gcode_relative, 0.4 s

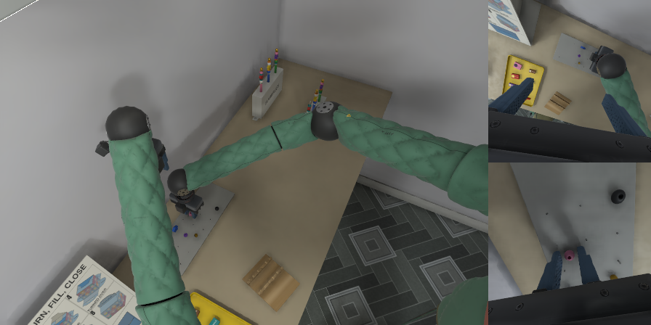R 911 -282 23, 0 0 -100, -99 15 0, 26. L 888 -150 421, 0 0 -100, 0 -100 0, 110. Base. Camera 501 206 1123, 22 -56 -80, -94 -33 -2

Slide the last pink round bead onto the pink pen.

T1 G91 G1 X0.6 Y0.5 Z0.4 A0.0 B0.0 C0.0 S11.5
